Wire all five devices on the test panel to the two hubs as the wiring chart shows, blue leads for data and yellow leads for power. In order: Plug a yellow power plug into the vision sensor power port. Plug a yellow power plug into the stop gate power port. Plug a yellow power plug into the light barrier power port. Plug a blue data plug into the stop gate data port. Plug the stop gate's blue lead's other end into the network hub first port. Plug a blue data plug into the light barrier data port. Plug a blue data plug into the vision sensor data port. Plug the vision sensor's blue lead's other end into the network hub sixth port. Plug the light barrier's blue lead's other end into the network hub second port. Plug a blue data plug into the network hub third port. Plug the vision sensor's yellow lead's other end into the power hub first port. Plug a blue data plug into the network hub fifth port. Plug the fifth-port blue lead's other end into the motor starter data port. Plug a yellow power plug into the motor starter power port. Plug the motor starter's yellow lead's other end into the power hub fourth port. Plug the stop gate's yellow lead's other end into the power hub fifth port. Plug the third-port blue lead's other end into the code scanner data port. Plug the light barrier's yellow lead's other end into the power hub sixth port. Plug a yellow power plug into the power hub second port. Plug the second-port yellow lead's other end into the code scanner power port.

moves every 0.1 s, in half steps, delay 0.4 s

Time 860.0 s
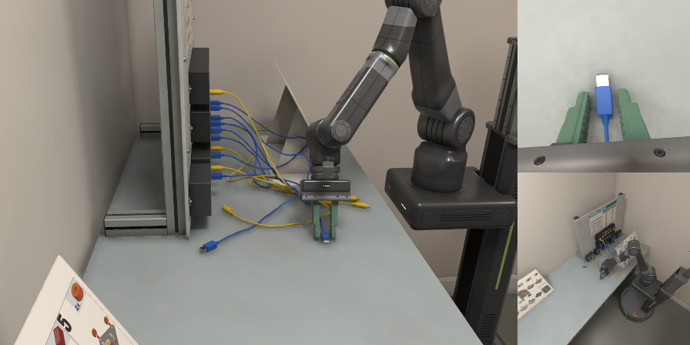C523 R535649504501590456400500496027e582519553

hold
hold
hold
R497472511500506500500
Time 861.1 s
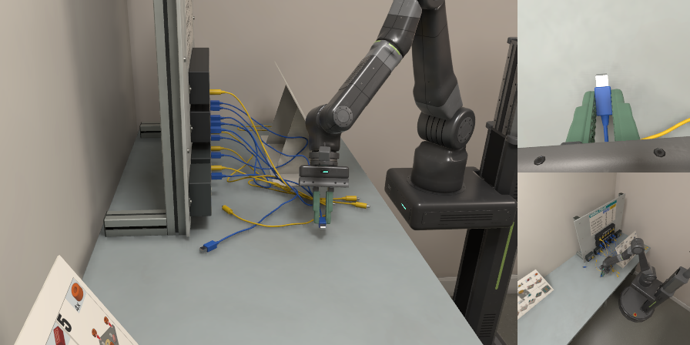C523 R532638511495590457401500511015e590511563

R456412593509524497500
R457414595509522497500
R456418596507522496500
R456422599507522496500
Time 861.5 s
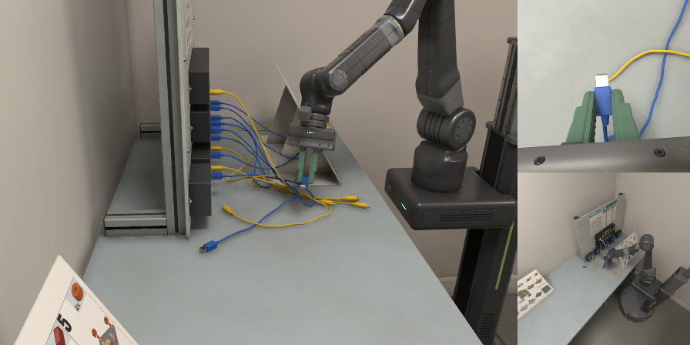C523 R522620530486592462406500535015e599505576

R457428603509522495500
R460434606509522495500
R458444610507522496500
R458454613507524496500
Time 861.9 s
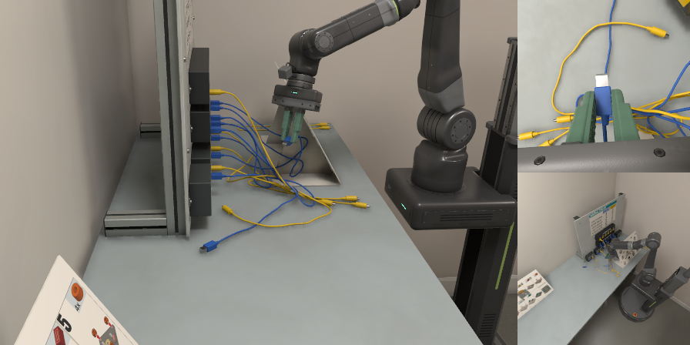C523 R513602551483594470413500550015e604503584

R456466617509524495500
R454476620507524493500
R452490622507526493500
R452502622506526495500
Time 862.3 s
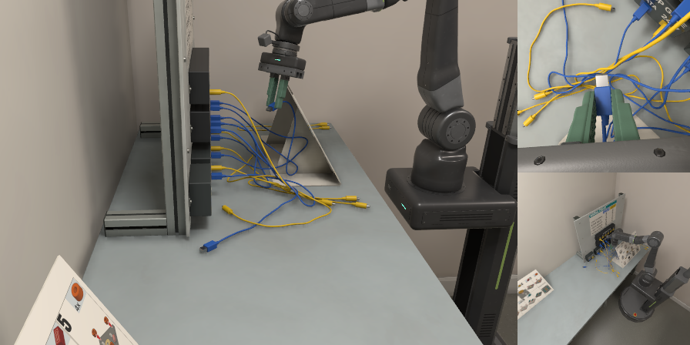C523 R505590571482595477421500562015e603503587

R449514619506526495500
R448524617506526495500
R447536613504526496500
R448544609503526497500
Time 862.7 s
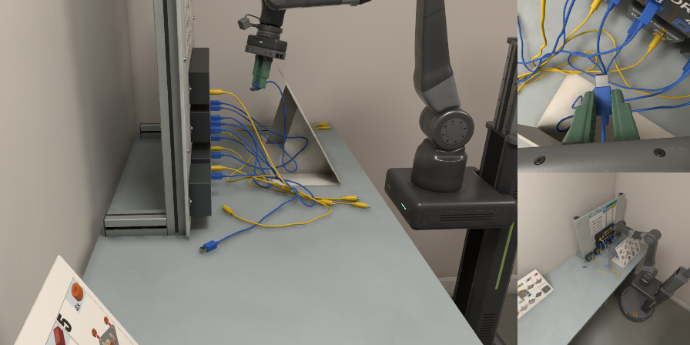C523 R494585600483597486436500577015e591507593

R451556600501526499500
R456566593501526501500
R460578586498526507500
R466584581498524513500
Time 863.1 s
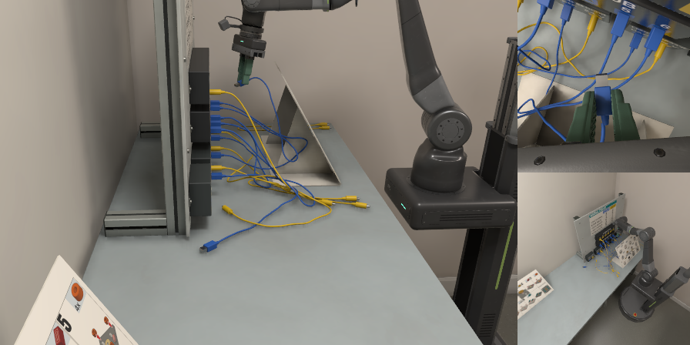C523 R482591625485598491452500588015e575515601

R476586571498522518500
R485584560496522523500
R491580552496520525500
R491578546496518525500
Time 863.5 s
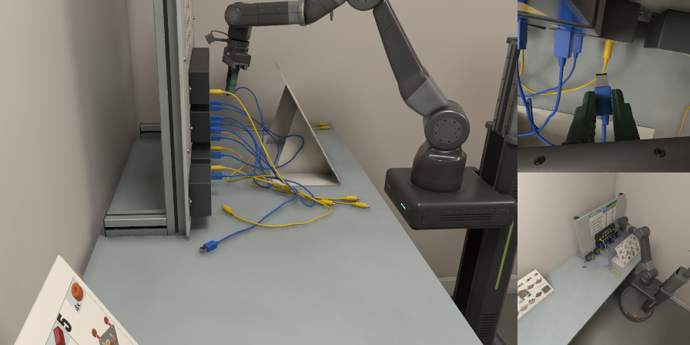C523 R472606645481598494470501596015e563524611

R486566532498514521500
R482550519498508516500
R488526508500504508500
hold
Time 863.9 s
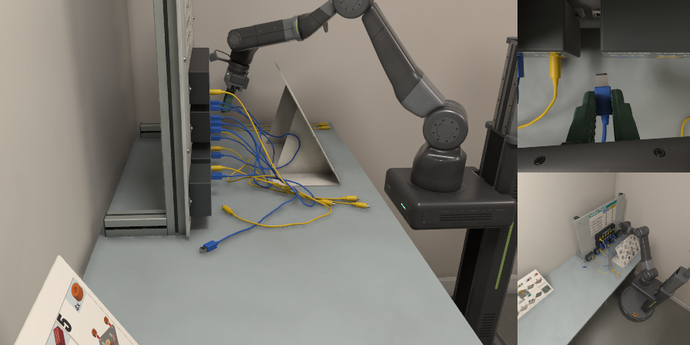C523 R469625659465594495485500599015e560529619

hold
hold
hold
hold
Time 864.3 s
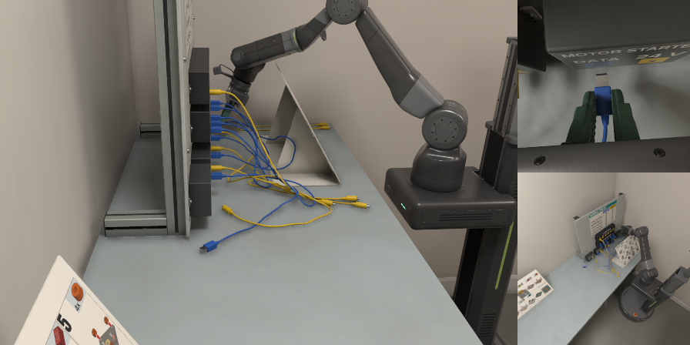C523 R465634663457590496491500600015e557532621

R502498496
R502498493
hold
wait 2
R497498500501500501500
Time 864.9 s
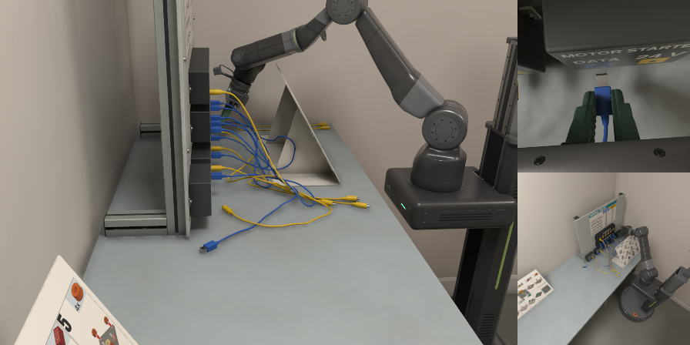C523 R465634663457590496491500600015e557532621

R493498498500500503500
R489498497
R487498498
R484498498
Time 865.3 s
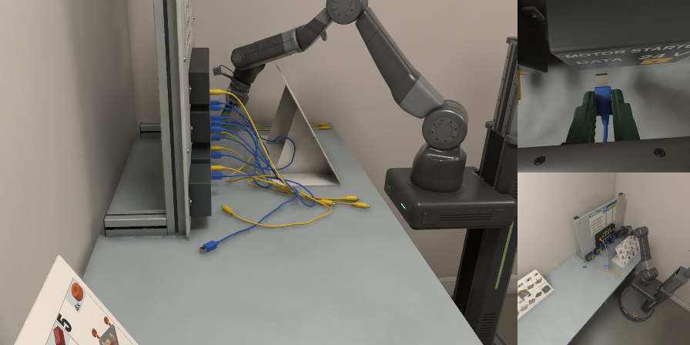C523 R465634662456590496491500600015e557532621

R483498497
R476498495501500504500
R473500495501500507500
R475500496
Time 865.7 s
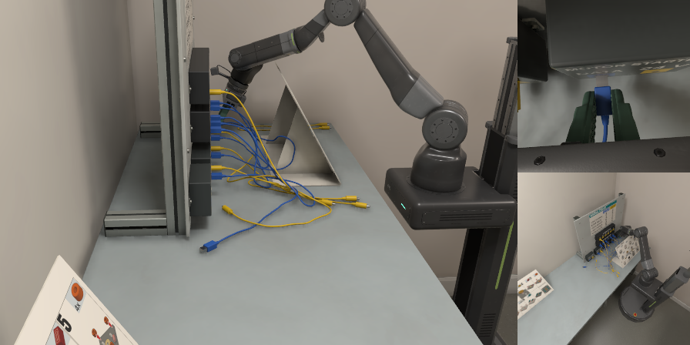C523 R463634662456590496491500600015e556533621

R484498498500500506500
R492498500500500503500
R499498499500500500500
R501498499
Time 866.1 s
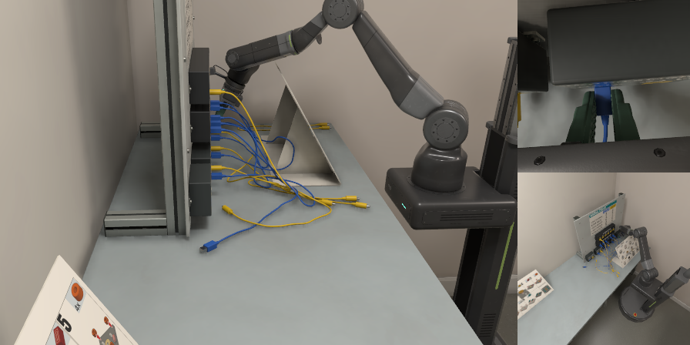C523 R460634662455589496491500600015e554535621

R500498497501500501500
hold
hold
R500498497
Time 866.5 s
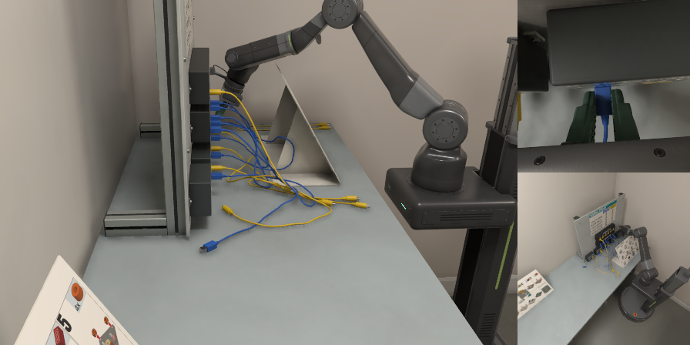C523 R460634662456590496491500600015e554535621

R501498499501500501512
hold
hold
hold
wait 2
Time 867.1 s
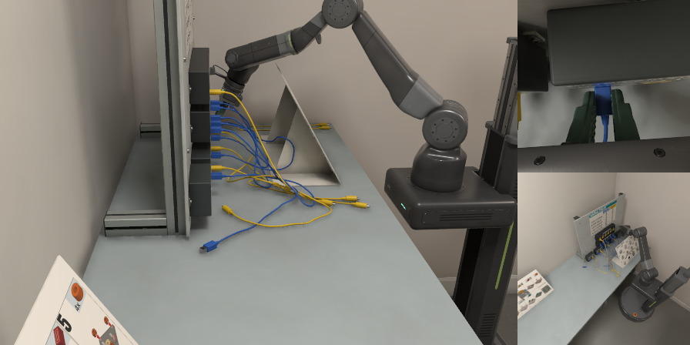C523 R460634662456590497491499600015e554535621

R504494499
R511474500
R521454502500504497500
R529450514499518490500
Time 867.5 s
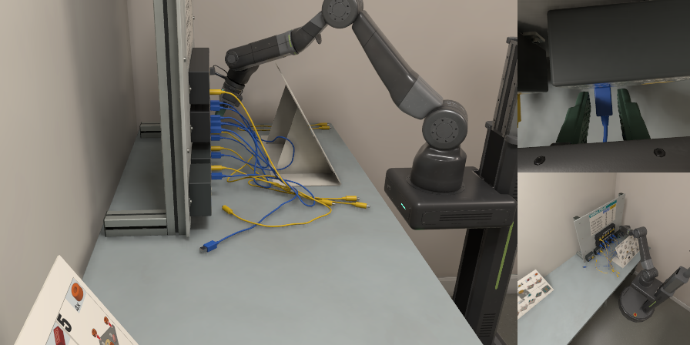C523 R460634662456590497491499600027e554535621

R533460524499534482500
R540472537497552473500
R545478543493564466500
R552484547490568466500
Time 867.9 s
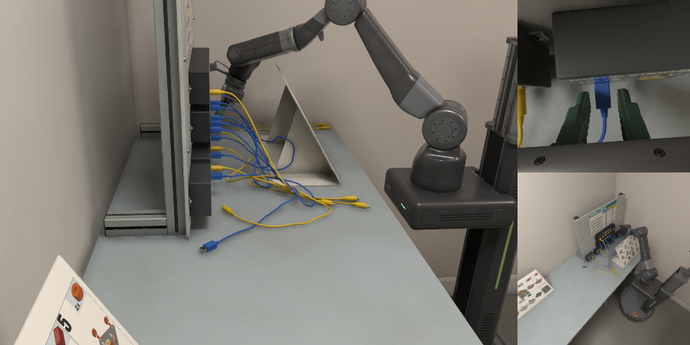C523 R463628663457590498494499600027e558531620

R556484546487568468500
R562482543485568473500
R568480540484568477500
R574482538482568481500
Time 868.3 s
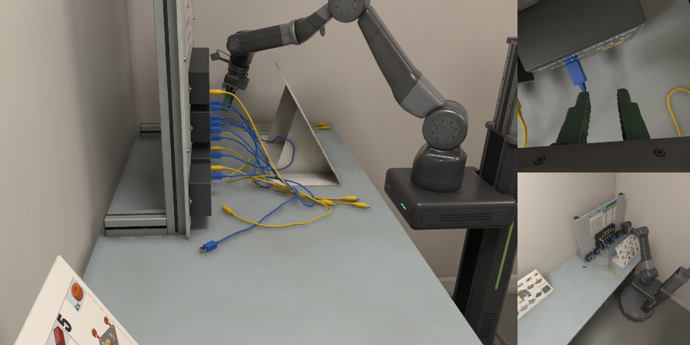C523 R472622671478597507534501594027e557532621

R577480535482568487500
R577480532483566491500
R578482528486566494500
R580486524489566497500
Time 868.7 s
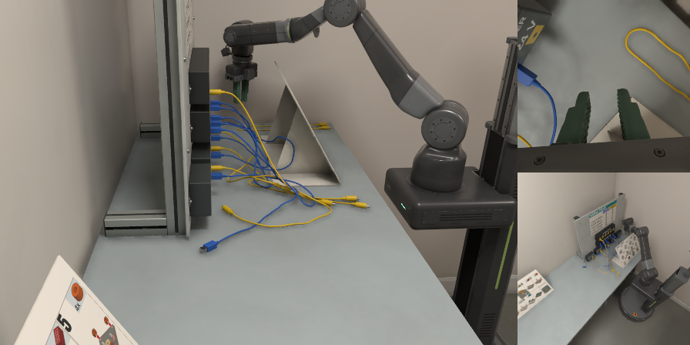C523 R485619681500600501576500565027e558535628

R579486520493564498500
R580490518497566500500
R580496515501566499500
R582504514504566499500
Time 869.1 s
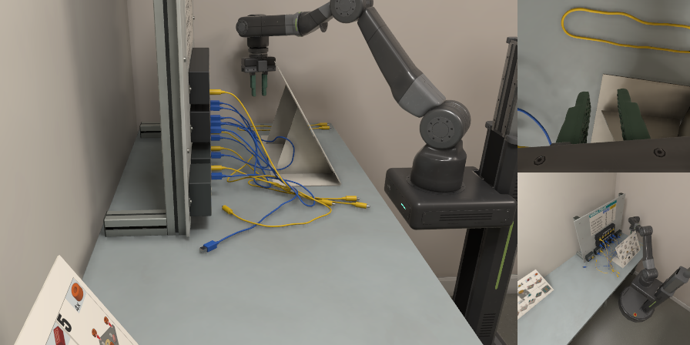C523 R499616687503599489596500527027e563532633

R579510514509568497500
R579514514511570495500
R579520514513568491500
R577526512513568485500
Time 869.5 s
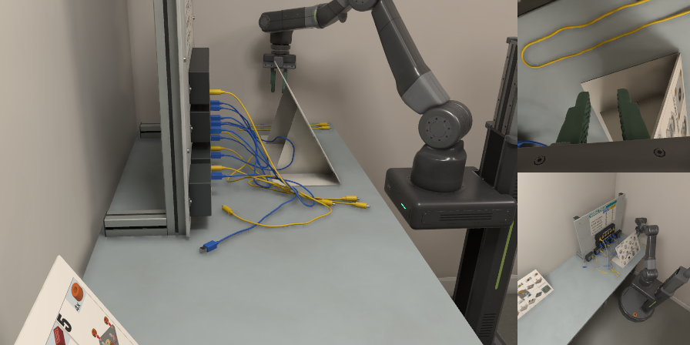C523 R519614692497599487596499471027e578522633

R576532511513568482500
R575538510513568479500
R575546510511566479500
R562560508508554482500
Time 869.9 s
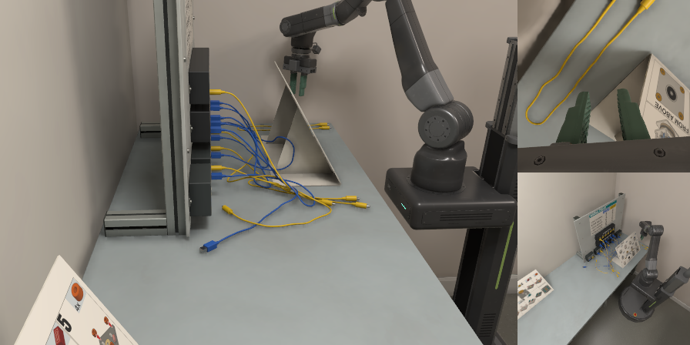C523 R533618695496600495573500432027e585517631

R549570503505538485500
R531566501503520492500
R517554501
R507530499
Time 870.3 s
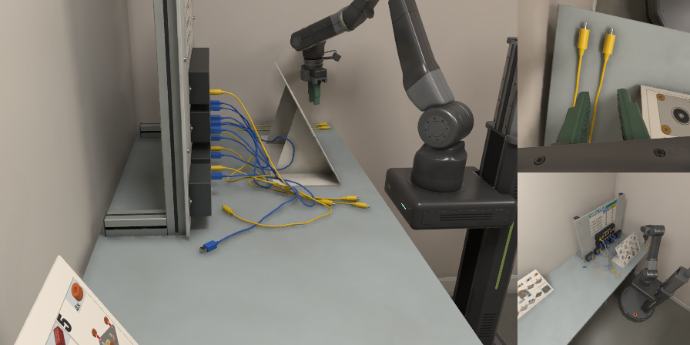C523 R551628698512599503526499403027e586518634

R503510497500500500500
hold
R501498499
hold
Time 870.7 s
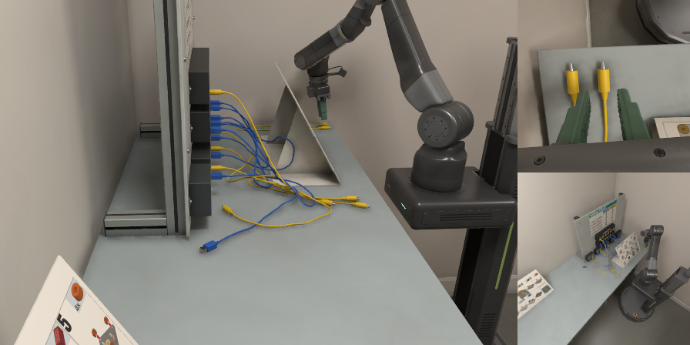C523 R557641699518598502513500401027e582522638

hold
hold
R500498500
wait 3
R509516497500504500500
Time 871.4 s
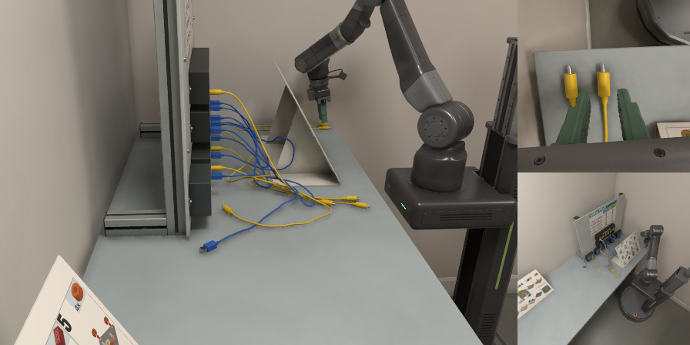C523 R557642699517598502513500401027e582522638

R514534498500508503500
R514538498
R510530499
R504516499500502500500
hold
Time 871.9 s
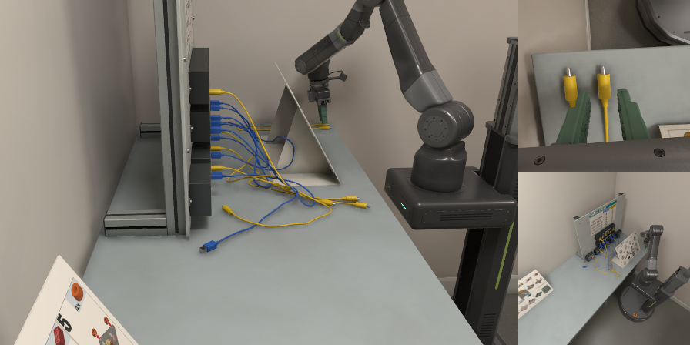C523 R558644699517598502511500401027e582523639

hold
R503498497500500500473
hold
hold
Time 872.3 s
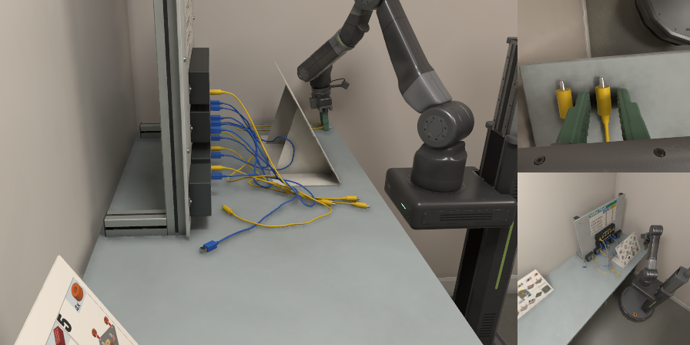C523 R559650699517599501509500400027e581525642

hold
hold
hold
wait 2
R499472499500496500500
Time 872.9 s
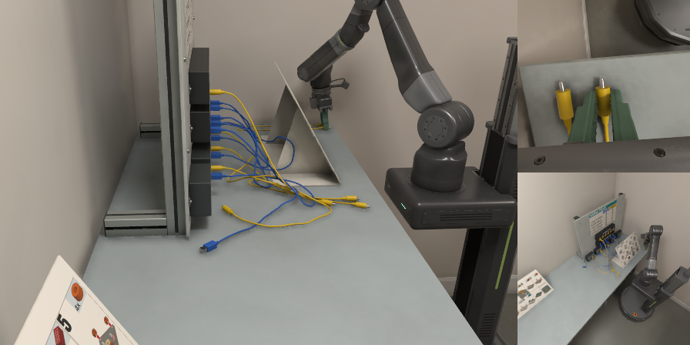C523 R559650699517599501509500400012e581525642

R497440497500490500500
R494410497500482500500
R490390498500476500500
R486380497500472500500
R485378495500468500500
R483380497499464499500
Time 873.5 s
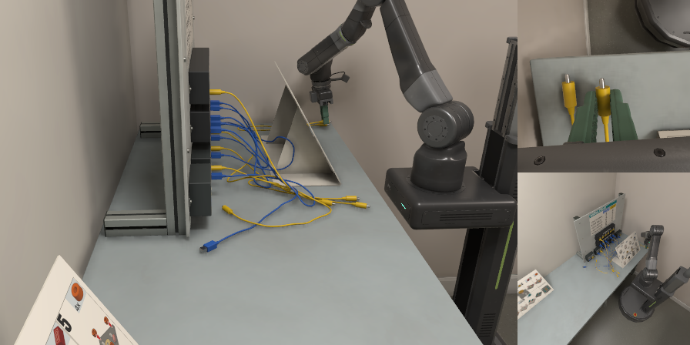C523 R559641699517599502514500401012e583522639

R482382498499462499500
R477386496500460500500
R473390495500456500500
R463398496500450500500
